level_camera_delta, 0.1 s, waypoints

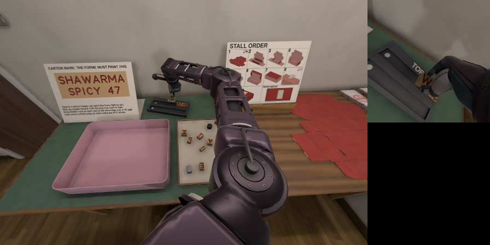R -65 442 591, -3 97 -23, 14 23 96, 14, tips 13 20 104, 12 55 106, 6 38 52, -9 36 47, -18 35 43. Base. Head -49 49. Camera 524, 0 75 66, 100 0 0

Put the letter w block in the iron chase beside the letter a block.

R500524506501508500487t501519494i503482493m500500500r501499501l501499500 B500500500 E501500
